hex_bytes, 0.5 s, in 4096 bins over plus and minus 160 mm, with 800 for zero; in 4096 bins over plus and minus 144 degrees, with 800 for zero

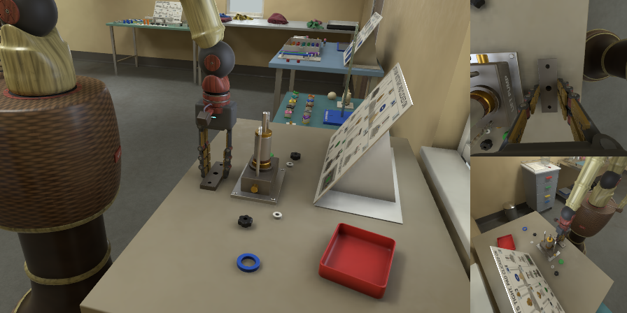R -37 437 808, 0 100 0, -97 0 25, 39. Base. Camera 1263, 1 44 90, 100 -3 0

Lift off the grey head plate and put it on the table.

7FC7F7808800800800945800800800
